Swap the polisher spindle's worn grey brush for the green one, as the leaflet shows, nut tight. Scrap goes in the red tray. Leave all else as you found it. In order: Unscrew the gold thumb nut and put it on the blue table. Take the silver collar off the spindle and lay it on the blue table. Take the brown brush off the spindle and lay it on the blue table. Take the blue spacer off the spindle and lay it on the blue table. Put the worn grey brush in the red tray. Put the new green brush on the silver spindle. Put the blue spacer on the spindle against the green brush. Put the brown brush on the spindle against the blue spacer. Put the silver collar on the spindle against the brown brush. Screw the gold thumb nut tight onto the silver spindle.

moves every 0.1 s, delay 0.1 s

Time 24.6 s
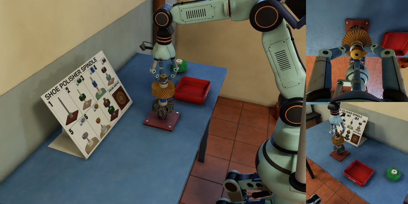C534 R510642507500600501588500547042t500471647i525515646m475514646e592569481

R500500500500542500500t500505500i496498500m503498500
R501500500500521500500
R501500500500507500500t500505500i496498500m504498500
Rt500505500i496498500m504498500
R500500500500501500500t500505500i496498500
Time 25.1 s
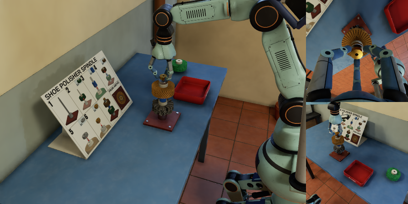C534 R510642507500600501600500499032t500476647i521512646m479512646e592569481

R499500500500501500500t500503500i496498500m504498500
R499500500500501500500t500500499i496498500m500501500
R500500500500502500500t500502499i500499500m501499500
R500500500500489500500t500510496i490494495m510493495
R500500499500466500500t500517493i482490490m519488490
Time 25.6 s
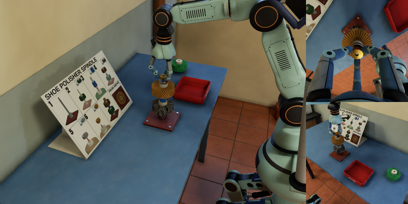C534 R510642507500600501600500498028t500479647i518511647m480512647e592569481

R500500499500451500500i482489490m519489490
R501499499500446500500t500516492i482489489m520489489
R501499499500445500500t500518491i479488487m522487487
R501499500500446500500t500520490i477487485m524486485
R501499500500445500500t500521489i475487484m525485484
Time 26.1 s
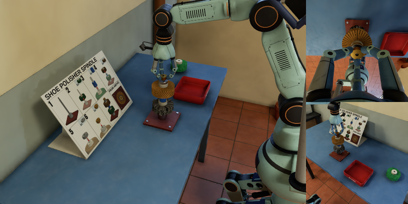C534 R510643507499600500561500579024t500481646i517509646m482511646e592569481

R501499500500446500500
R501499501500446500500
R501499501500446500500
R501499501500445500500
R501499502501446500500
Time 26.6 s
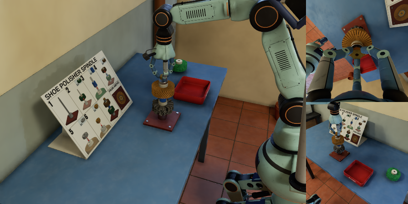C534 R510642506499600500464500593024t500481646i517509646m482511646e592569481

R500499502501445500500
R500500502500446500500
R500500502500446500500
R499499502500446500500
R499499502500446500500
